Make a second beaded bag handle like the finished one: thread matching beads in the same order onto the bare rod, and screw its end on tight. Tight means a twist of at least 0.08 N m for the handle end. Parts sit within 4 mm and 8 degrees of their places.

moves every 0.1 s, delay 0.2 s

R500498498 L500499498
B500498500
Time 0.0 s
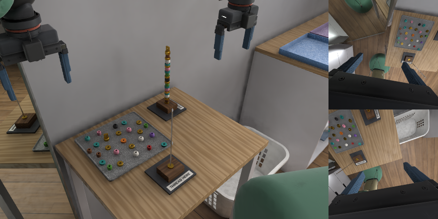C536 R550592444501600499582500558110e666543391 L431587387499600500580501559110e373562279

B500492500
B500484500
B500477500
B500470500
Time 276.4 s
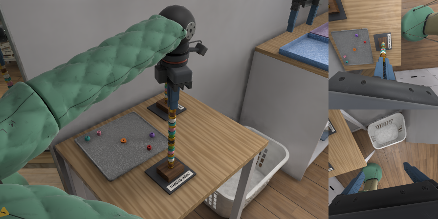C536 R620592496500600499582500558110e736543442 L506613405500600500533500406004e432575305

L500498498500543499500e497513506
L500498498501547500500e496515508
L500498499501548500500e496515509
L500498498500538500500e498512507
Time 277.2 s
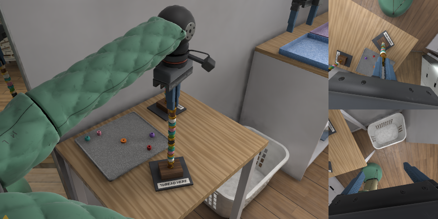C536 R620592496500600499582500558110e736544442 L506613405500600500439500421008e430583307

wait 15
L500499499500501500526
hold
hold
L500499498
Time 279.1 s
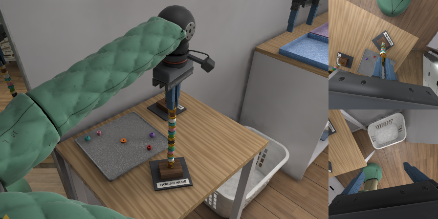C536 R620592496501600499582500558110e736543442 L506613405500600500440500420017e430583308

hold
hold
L500496499
L499492499
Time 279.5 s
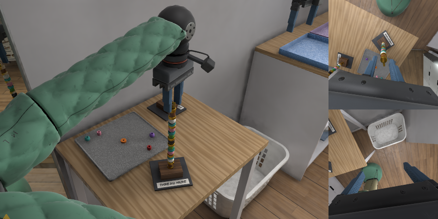C536 R620592496501600499582500558110e736543442 L506613405500600500439500421034e430583308

L498487498
L496483498
L490480497500498500500
L482480496500496500500
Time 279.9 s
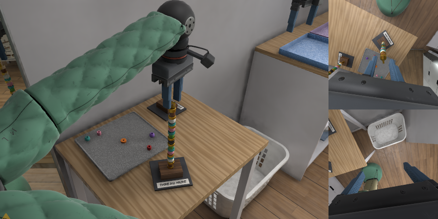C536 R620592496501600499582500558110e736543442 L505607405500600500439500421034e431582307

L476486494500493500500e499499486
L472495493500491499506e497503483
L472505493498491497500e495511484
L475513493497491494513e495516487
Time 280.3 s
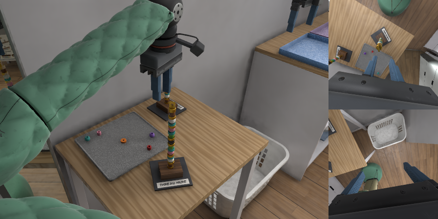C536 R620592496500600499582500558110e736543442 L496603403501600500447501415034e430581301

L479520494496491492500e495519488
L482522495496491492508
L486525495496491492500
L489527495497491491508
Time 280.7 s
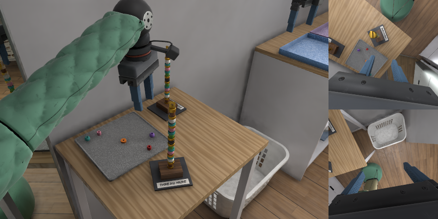C536 R620592496501600499582500558110e736544442 L486611401512599495458500409055e428588294

L492529496497491491500
L494528496497491491508e497517491
L497528498498491491500
L499530499498491491505
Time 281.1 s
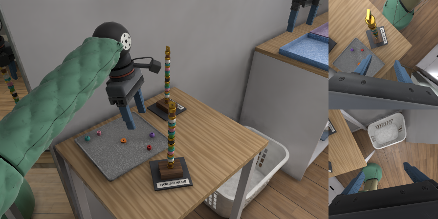C536 R620592496501600499582500558110e736544442 L482623400526596492471500404071e426596288

L501530499498491491500
L503529499499491491500
L505529499499491491500e499516493
L507528499499491491500e499514492
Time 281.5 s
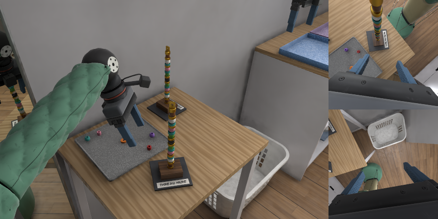C536 R620592496501600499582500558110e736543442 L483637400540591494485500401076e425605284

L508527500500491491500
L510529501500491491500
L511529502500491491500
L512527502501491491500
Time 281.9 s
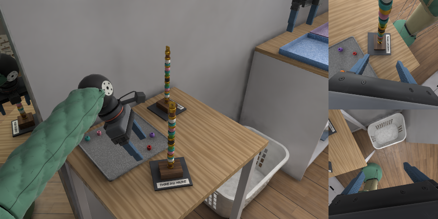C536 R620592496501600499582500558110e736543442 L486650401553585499499500400076e425611280

L512523502501491491500
L512519502501491491500e500512495
L510514502501493493500
L508510501501495495500
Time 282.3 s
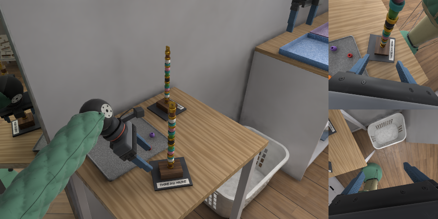C536 R620592496501600499582500558110e736544442 L491661402563577508512500401076e425618276

L506506501
L504504500
hold
hold
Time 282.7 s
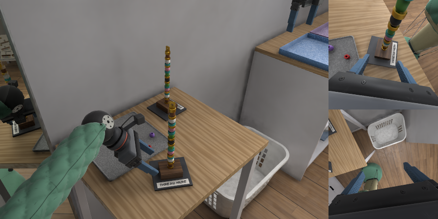C536 R620592496501600499582500558110e736544442 L494664403566574511517500401076e425620275

hold
hold
L503502499
L506505500
L508508501
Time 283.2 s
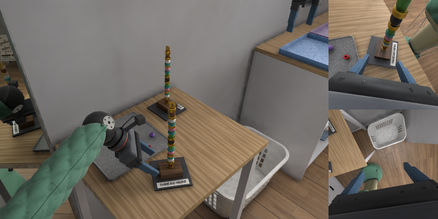C536 R620592496501600499582500558110e736544442 L494665403566574511517500401076e425620275

L510510501
L512512501
L511511501
L509510500
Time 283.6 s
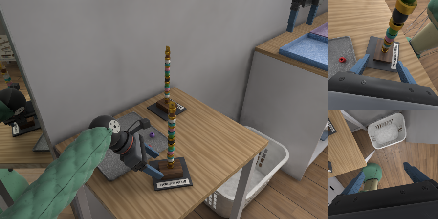C536 R620592496501600499582500558110e736544442 L499670404566574511516500401076e425622277

L508507500
L506504500e500500508
L503502500
hold
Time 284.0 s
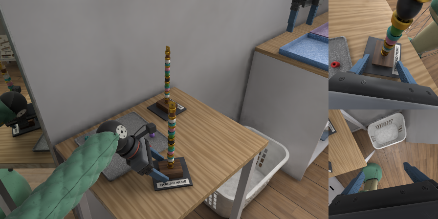C536 R620592496501600499582500558110e736543442 L502673404566574511516500401076e425624279

L501501499
L501499499500500500494
hold
hold
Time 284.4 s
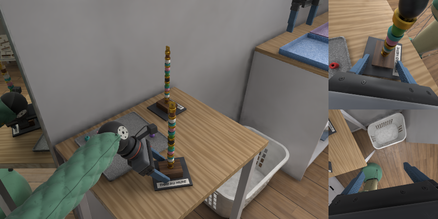C536 R620592496501600499582500558110e736543442 L502674404566574511517500401076e425623279

L500498499500500500494
hold
L500499499500500500494
hold
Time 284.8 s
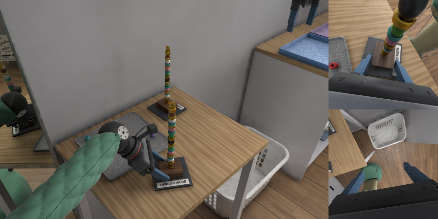C536 R620592496501600499582500558110e736543442 L502674404566574511517500401064e425623279

L500499499501500500494
hold
hold
hold
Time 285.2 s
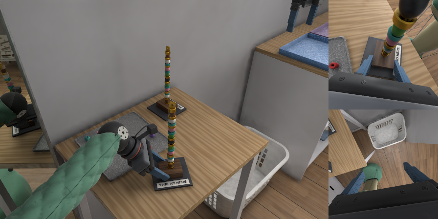C536 R620592496501600499582500558110e736543442 L502674404566574511517500401056e425623279

L500499499500500500494
hold
hold
L500499499500498500500
L500498498500495500500
